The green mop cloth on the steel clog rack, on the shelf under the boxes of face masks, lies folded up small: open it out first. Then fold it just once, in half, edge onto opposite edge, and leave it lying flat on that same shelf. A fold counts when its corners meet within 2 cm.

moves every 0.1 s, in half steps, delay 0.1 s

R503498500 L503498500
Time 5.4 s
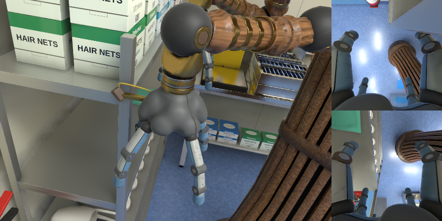C533 R534593460500600500558500418195t500390679i609500679m500609679r391500679e615553518 L516600354500600500442500582195t500610679i610500679m500390679r390500679e603535410

Le502512490
Le512532472
Le517542461
Le517542458
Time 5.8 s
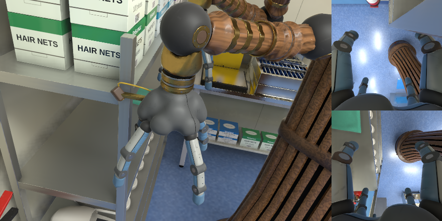C533 R534593460500600500558500418195t500390679i609500679m500609679r391500679e615553518 L516600354500600499442501582195t500610679i610500679m500390679r390500679e606541405

Le515540457
Le514536456
Le512532455
Le512528455
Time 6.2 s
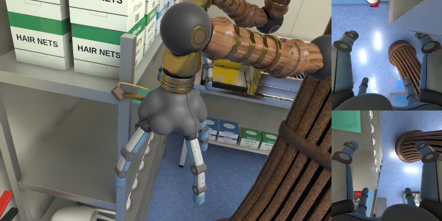C533 R534593460500600500558500418195t500390679i609500679m500609679r391500679e615553518 L516600354500600499442501582195t500610679i610500679m500390679r390500679e609549395

Le509526455
Le509524455
Le508522457
Le507518459
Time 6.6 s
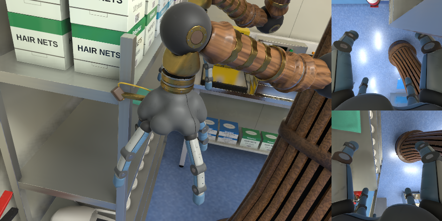C533 R534593460500600500558500418195t500390679i609500679m500609679r391500679e615553518 L516600354500600499442501582195t500610679i610500679m500390679r390500679e611554388

Le505518457
Le504514463
hold
hold
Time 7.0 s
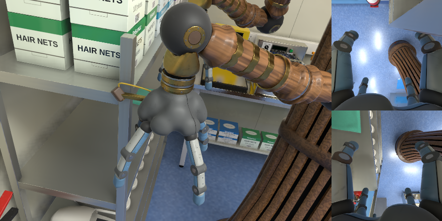C533 R534593460500600500558500418195t500390679i609500679m500609679r391500679e615553518 L516600354500600500442501582195t500610679i610500679m500390679r390500679e613558379

hold
L508494499502502504500t500495500i495500500m500505500r505500500
L512490496504504508500t500489500i489500500m500511500r511500500
L519482491505506513500t500488500i488500500m500512500r512500500
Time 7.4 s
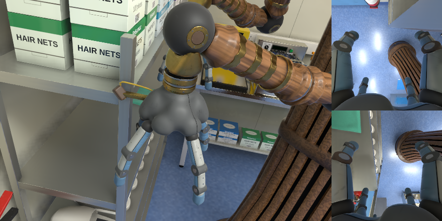C533 R534593460500600500558500418195t500390679i609500679m500609679r391500679e615553518 L516599354497600501444498583190t500605679i605500679m500395679r395500679e615559378

L523474492509510519500t500491500i489500500m500511500r511500500
L525472493510514521500t500494500i489500500m500511500r511500500
L523470494508514523500t500495500i489500500m500511500r511500500
L519470497510512524500t500495500i489500500m500511500r511500500
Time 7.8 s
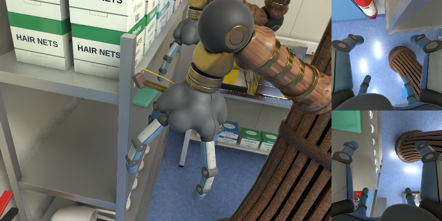C533 R534593460500600500558500418195t500390679i609500679m500609679r391500679e615553518 L520593352482598508453484587165t500594679i590500679m500410679r410500679e625565374

L514470500511512522500t500493500i489500500m500511500r511500500
L513472502511514522500t500492500i489500500m500511500r511500500
L511472508513514524500t500492500i489500500m500511500r511500500
L514472512512514525500t500491500i488500500m500512500r512500500
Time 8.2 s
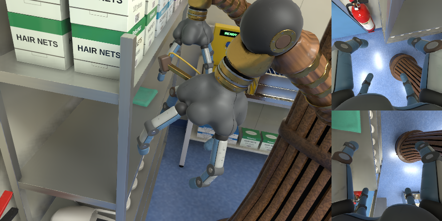C533 R534593460500600500558500418195t500390679i609500679m500609679r391500679e615553518 L522587353468593517465472589146t500586679i579500679m500421679r421500679e632569370

L516472516510514524500t500491500i488500500m500512500r512500500
L516474519511514522500t500491500i488500500m500512500r512500500
L514474522513512524500t500491500i488500500m500512500r512500500
L512474525512512525500t500491500i488500500m500512500r512500500
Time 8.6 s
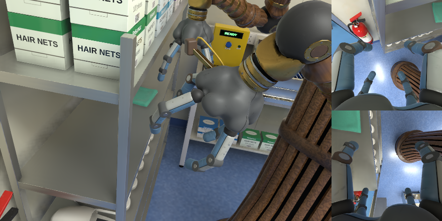C533 R534593460500600500558500418195t500390679i609500679m500609679r391500679e615553518 L524580358452583529482458589118t500574679i564500679m500436679r436500679e645573362

L512476528510514524500t500489500i488500500m500512500r512500500
L512478525509512519500t500488500i488500500m500512500r512500500
L510482521509510516500t500488500i487500500m500513500r513500500
L506490516506506512500t500487500i487500500m500513500r513500500
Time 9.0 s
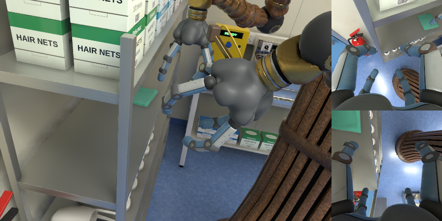C533 R534593460500600500558500418195t500390679i609500679m500609679r391500679e615553518 L526575364444573539497451587090t500560679i550500679m500450679r450500679e654575355

L506494509503504507500t500487500i487500500m500513500r513500500
L505496503502502504500t500487500i487500500m500513500r513500500
Lt500487500i494500500m500506500r506500500
Lt500487500i494500500m500506500r506500500
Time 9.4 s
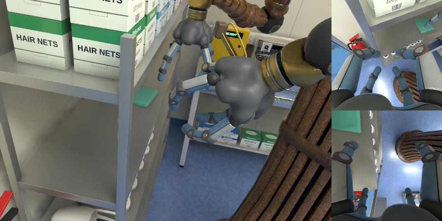C533 R534593460500600500558500418195t500390679i609500679m500609679r391500679e615553518 L526574366442570541500450586060t500544679i536500679m500464679r464500679e656575353

Lt500497499i497500499m500503499r503500499
Lt500492496i485500494m500515494r515500494
Lt500497500i499500500m500501500r501500500
L506498499t500494498i493500497m500507497r507500497
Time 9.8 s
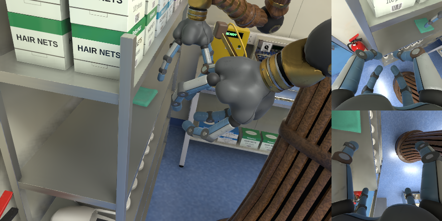C533 R534593460500600500558500418195t500390679i609500679m500609679r391500679e615553518 L526574366442570541500450586045t500536677i528500677m500472677r472500677e656575353

Lt500486495i482500491m500518491r518500491
L506498499t500500501i504500502m500496502r496500502
Lt500500501i501500501m500499501r499500501
Lt500506504i515500506m500485506r485500506
